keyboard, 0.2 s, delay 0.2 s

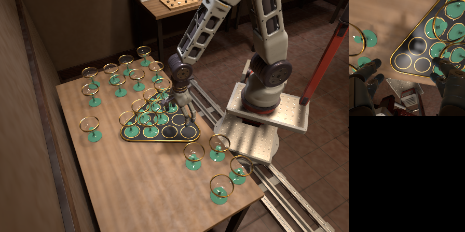R 7 774 701, -1 100 1, -67 -1 75, 104, tips 18 -60 147, 18 60 147, -18 59 147, -18 -60 147. Base. Camera 927, -2 75 67, 100 2 0

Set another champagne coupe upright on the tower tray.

> d14 s41 e8
